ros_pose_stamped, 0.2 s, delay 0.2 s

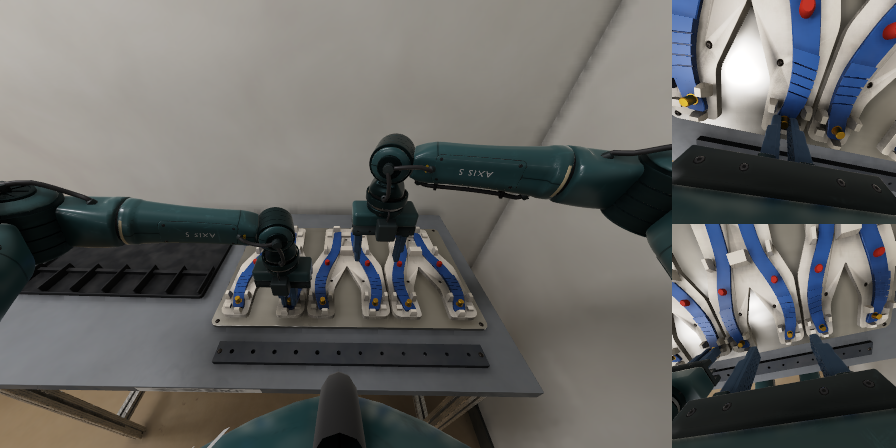R 446 -81 1021, 0 0 -100, 0 -100 0, 70. L 413 111 906, 0 2 -100, 0 -100 -2, 11. Base. Camera 115 1 1363, 79 1 -62, 1 -100 0
right_pose: {position: {x: 0.4458, y: -0.0812, z: 1.0213}, orientation: {x: -1.000, y: 0.001, z: -0.002, w: 0.002}}
right_gripper: {position: 0.0699}
left_pose: {position: {x: 0.4132, y: 0.1115, z: 0.9065}, orientation: {x: -1.000, y: 0.002, z: 0.001, w: 0.009}}
left_gripper: {position: 0.0106}
base: {forward: 0.0000, left: 0.0000, turn_left: 0.000}

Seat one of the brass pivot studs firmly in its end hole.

left_pose: {position: {x: 0.4132, y: 0.1131, z: 0.9065}, orientation: {x: -1.000, y: 0.002, z: 0.001, w: 0.008}}
left_gripper: {position: 0.0226}
